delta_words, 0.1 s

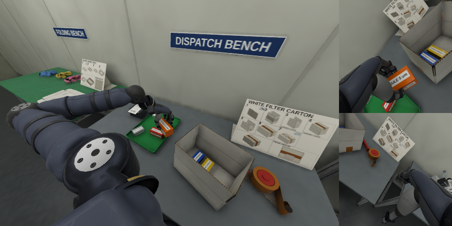R 488 285 -213, 0 100 0, 39 0 92, 96, tips 15 -12 123, 21 105 124, 4 107 125, -12 106 121, -28 104 102. L -24 414 406, 5 99 -9, -86 0 -52, 39, tips 16 -18 125, 21 -72 125, 4 -72 125, -12 -71 122, -27 -70 109. Base. Head 53 39. Camera 1412, 0 63 77, 100 0 0

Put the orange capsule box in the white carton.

R right 0t500500500i500500500m500500500r500500500l500500500 L right 23 up 25 near 14 cw 9 close 15t498478495i500511497m500505498r500503499l500500501 B500500500 E500500
